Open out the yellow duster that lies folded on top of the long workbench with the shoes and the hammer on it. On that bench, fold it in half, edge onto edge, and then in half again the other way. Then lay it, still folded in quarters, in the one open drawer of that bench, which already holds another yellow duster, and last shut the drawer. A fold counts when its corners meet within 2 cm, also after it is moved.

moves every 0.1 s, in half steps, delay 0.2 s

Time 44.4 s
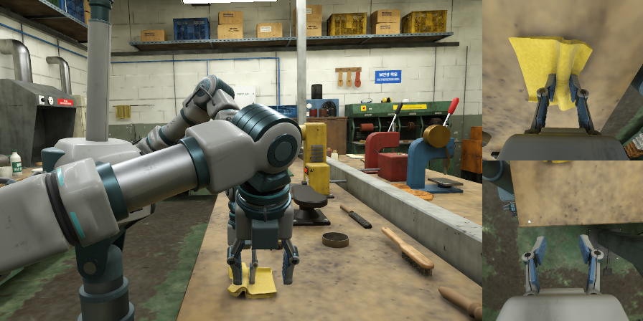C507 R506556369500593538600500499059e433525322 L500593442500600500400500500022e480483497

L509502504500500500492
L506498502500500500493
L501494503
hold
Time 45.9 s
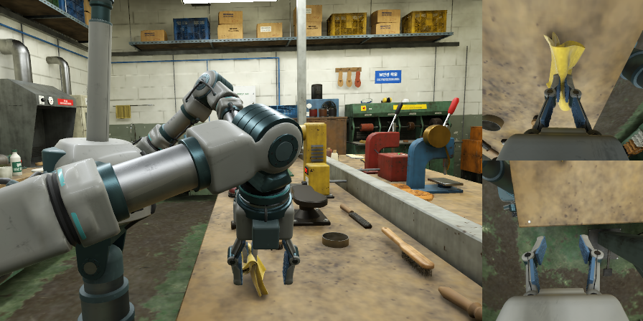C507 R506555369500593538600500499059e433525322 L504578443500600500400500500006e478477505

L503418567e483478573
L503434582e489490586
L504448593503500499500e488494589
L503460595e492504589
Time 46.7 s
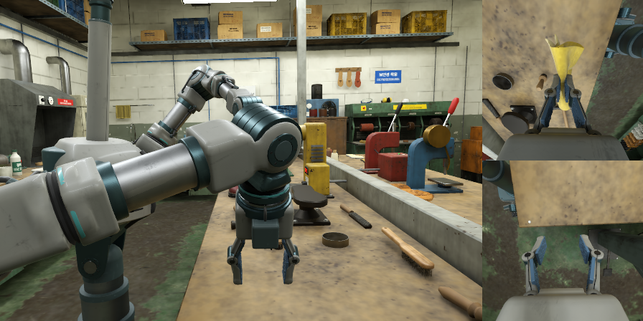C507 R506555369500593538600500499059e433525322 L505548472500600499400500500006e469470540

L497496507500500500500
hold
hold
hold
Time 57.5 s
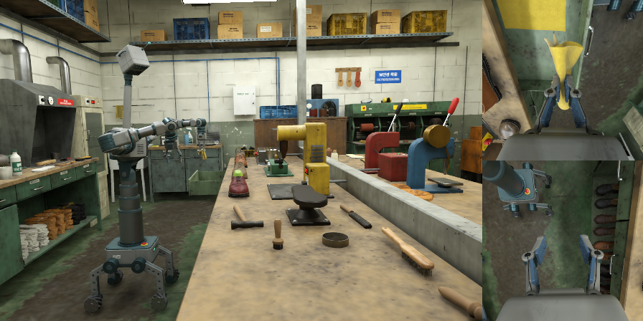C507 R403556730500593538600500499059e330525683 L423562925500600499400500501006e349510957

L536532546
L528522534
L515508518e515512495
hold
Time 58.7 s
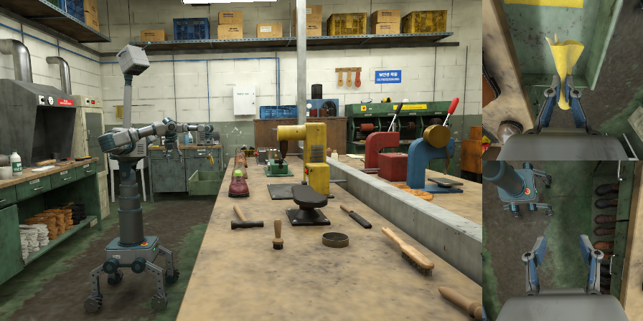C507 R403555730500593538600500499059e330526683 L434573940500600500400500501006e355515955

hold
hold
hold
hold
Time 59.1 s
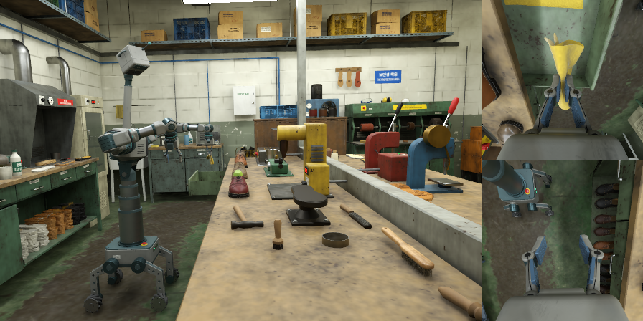C507 R403555730500593538600500499059e330526683 L434573939500600500400500501006e355515955

hold
hold
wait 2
L509518499
L520540497
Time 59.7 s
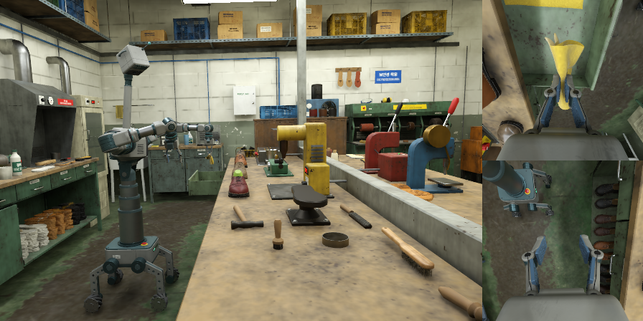C507 R403555730500593538600500499059e330526683 L434573939500600500400500501006e355515955

L529560496
L534572494
L536576494
L537576492e551526468
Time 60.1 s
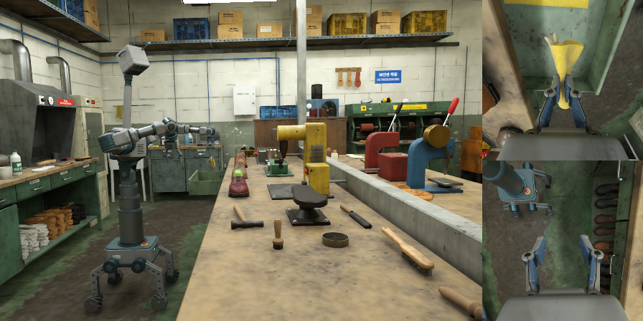C507 R403555730500593538600500499059e330526683 L438581939500600500400500501006e360518953

L535578492e547526464
L530580494
L514582497
L494580498
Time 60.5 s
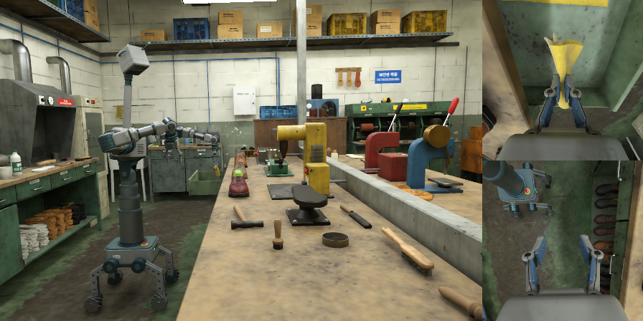C507 R403555730500593538600500499059e330525683 L447599938500600500400500501006e370523947

L465570502
L441558504
L431546502e459520536
L431538502
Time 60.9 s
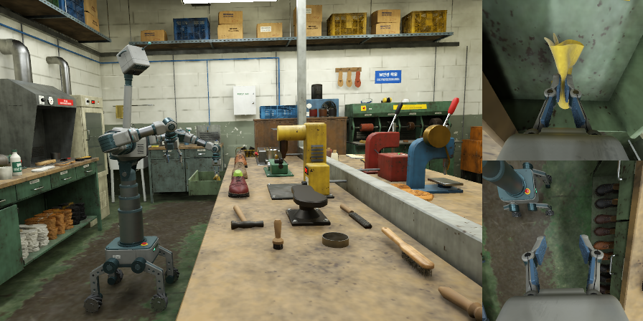C507 R403556730500593538600500499059e330525683 L446617937500600500400500501006e372531946

L439530503
L451524501
L477520500
L500518500
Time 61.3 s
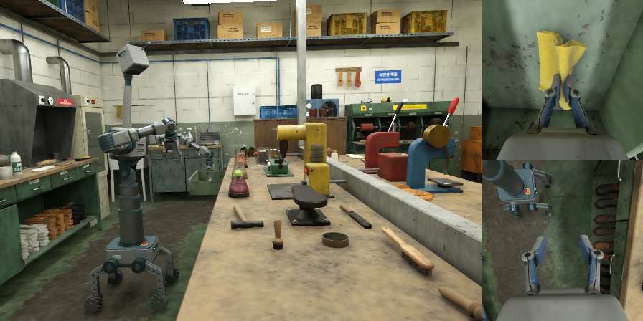C507 R403555730500593538600500499059e330525683 L432626937501600500400501501006e362534954

L509516499499500502500
L506512500
L504508500
L502504501
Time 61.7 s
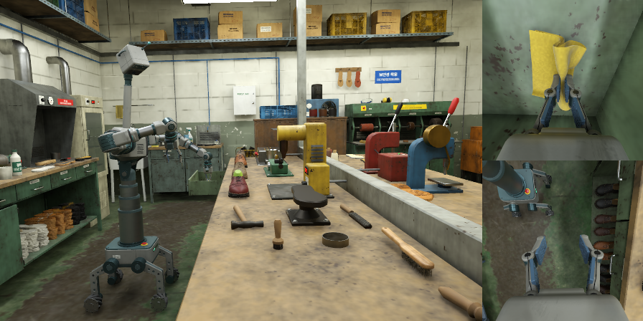C507 R403555730500593538600500499059e330525683 L430631937500600500400500501006e362536954

hold
hold
hold
L495502502500500500506
L491502501500500500513
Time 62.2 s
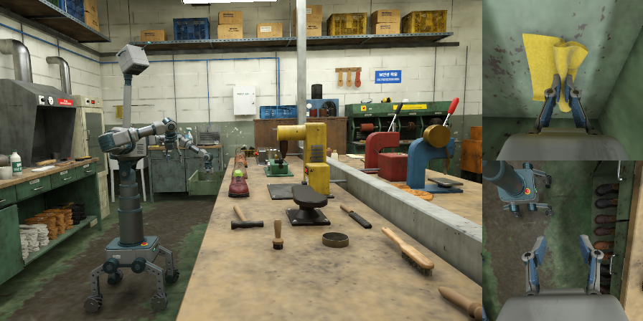C507 R403556730500593538600500499059e330525683 L431632937500600500400500501006e363537953

L487504501
L482502502501500498514
L480502501
L482502502500500500519
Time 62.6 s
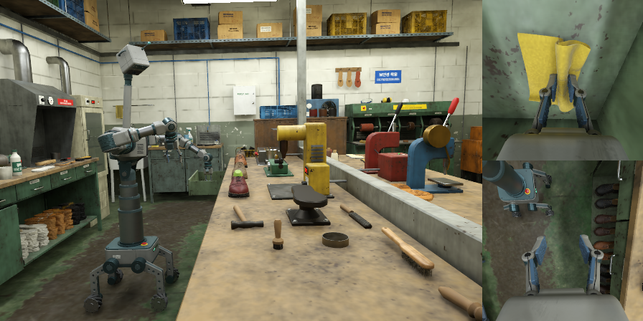C507 R403556730500593538600500499059e330525683 L429633937500600500400500501022e362537954

L482502502
L482504502499500502515
L485504501
L487502501
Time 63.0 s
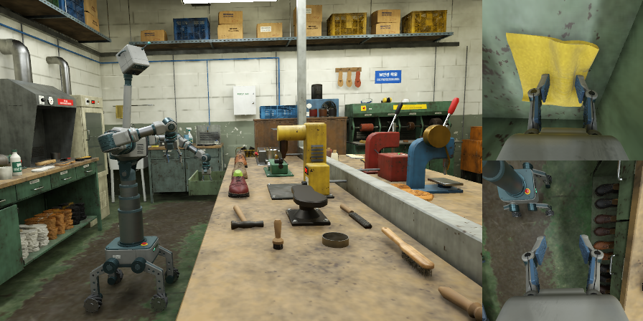C507 R403556730500593538600500499059e330525683 L426633937500600500400500501049e359537955

L489492500
L493478502
L500452500
L503428499
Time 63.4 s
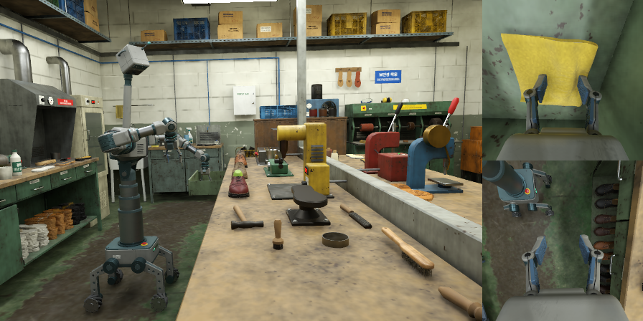C507 R403556730500593538600500499059e330525683 L423633937499600500400499501056e358537956

L502412494
L502404490500500500497
L493402489
L486406491
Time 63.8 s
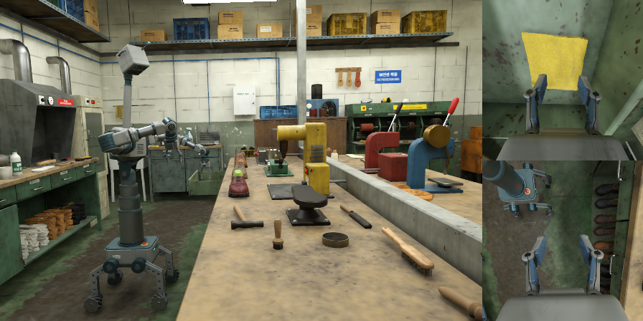C507 R403555730500593538600500499059e330525683 L424617937500600500400500501056e354533959

L481426493
Re504500501 L478450496e485484505
L485474499
L494490500
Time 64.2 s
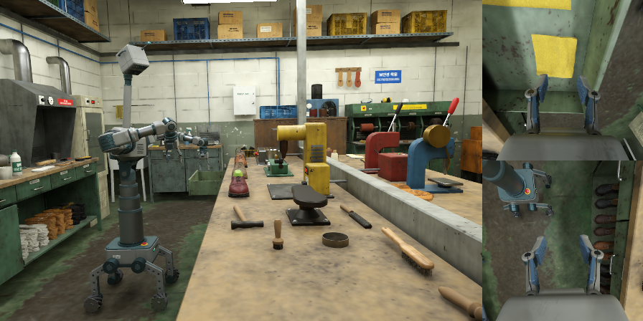C507 R403555730500593538600500499059e330525683 L422600935500600500400500501053e348529961

hold
hold
L475498493500500500491
L449498483501500498477
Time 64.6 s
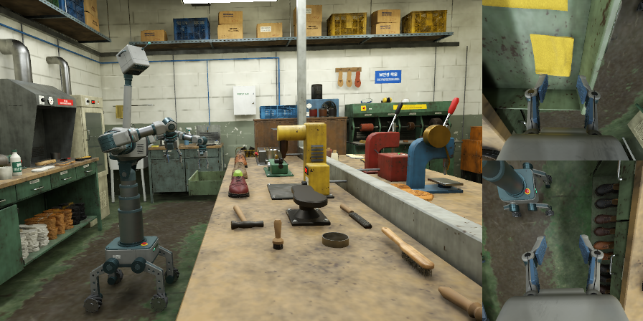C507 R403555730500593538600500499059e330525683 L421598935500600500400500501053e347528962

L428496475
L415496470500498500472
L409498468
L407500469502500501487
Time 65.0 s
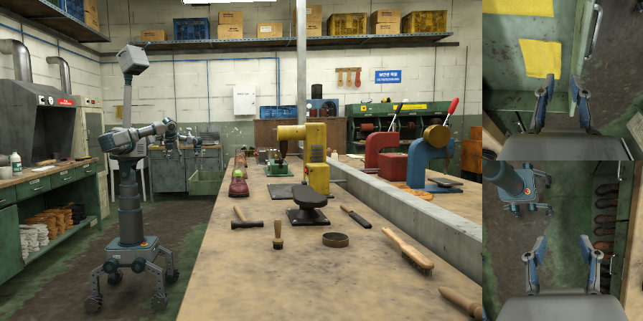C507 R403555730500593538600500499059e330525683 L409598930501600500400501501027e339530965

L406506471
L407516474499500502492
L416536479
L430554482
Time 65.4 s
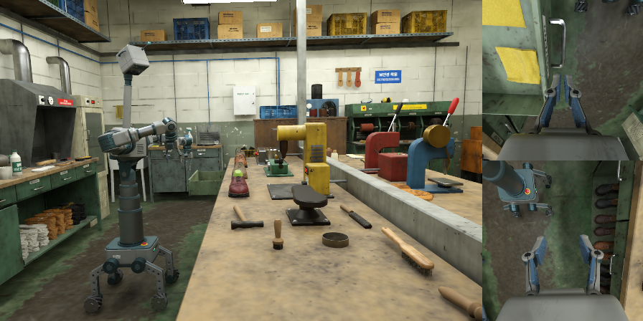C507 R403555730500593538600500499059e330525683 L389599923501600501400501501004e325535968

L457574490
L482586496
L498586499
L507578498
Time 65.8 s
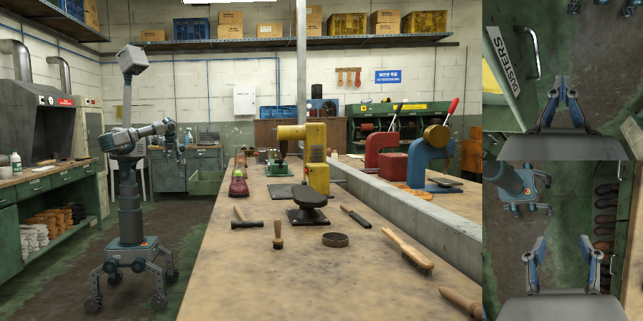C507 R403555730500593538600500499059e330525683 L377613920500600501400500501000e316538969

L522552498
L537524499499500497500
L547508500498500495500
L554500499500500489500
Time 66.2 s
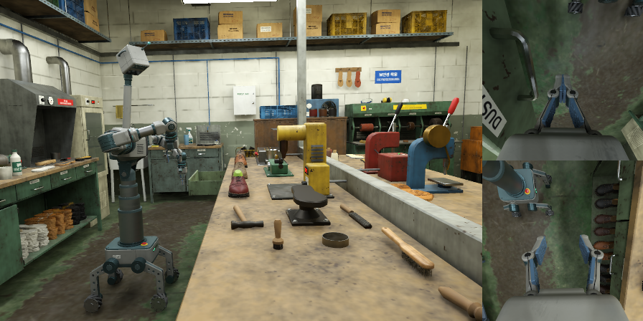C507 R403555730500593538600500499059e330525683 L379627920500600501400500501000e325538968

L567498497501500485500
L584498497498500482500
L597498498499500480500
L599500497499500480500
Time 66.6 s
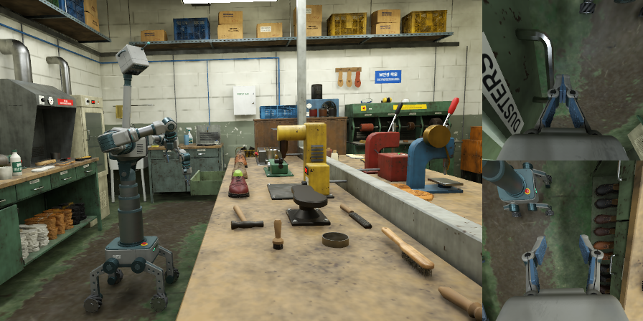C507 R403555730500593538600500499059e330525683 L392628920507600500400507501000e334538966

L598500496499500480500
L593500496499500480500e555498478
L593500496501500481500
L596498495501502481500
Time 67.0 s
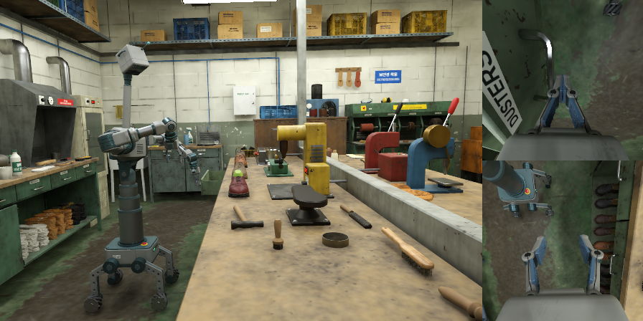C507 R403555730500593538600500499059e330525683 L413629920520598500402520500000e344538963

L596498495499502480500
L596498495499500480500
L594500495499500480500e550506470
L594500495499500480500e551506466
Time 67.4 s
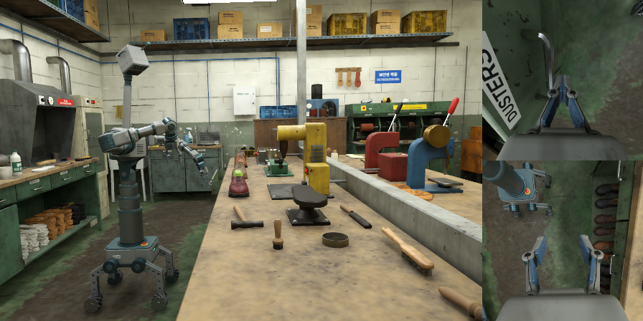C507 R403555730500593537600500499059e330525683 L432630920533595500405533501000e355539958

L587498496501500481500
L579498495500500483500
L563496496499502487500
L548496497500502489500
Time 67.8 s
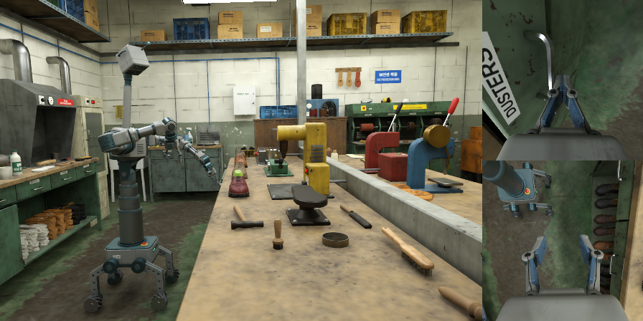C507 R403555730500593538600500499059e330525683 L451630919545590500410545500000e364541952

L529496498
hold
hold
hold
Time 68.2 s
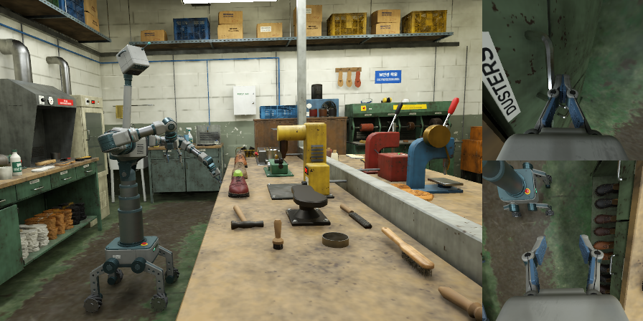C507 R403555730500593538600500499059e330525683 L459630919549587500413549501000e369543948

L505496498
L510496497
L511496498
L514496497
L514496497
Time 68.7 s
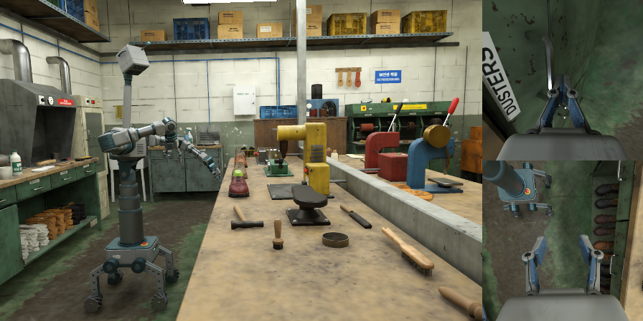C507 R403555730500593538600500499059e330525683 L459630919550587500413550501000e369543948

L513496499
L511496498
L511496498
L514496497
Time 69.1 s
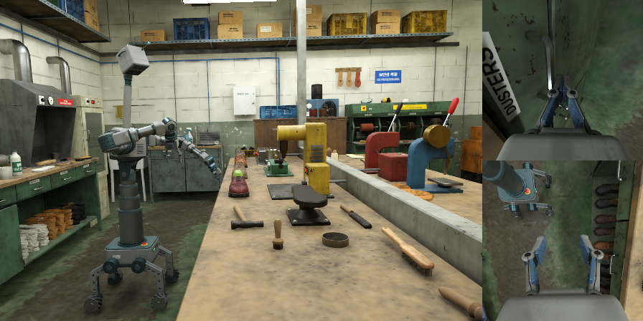C507 R403555730500593538600500499059e330525683 L461630919550587500413550501000e370543947

L514496497
L512496496
L514496497
L516496497
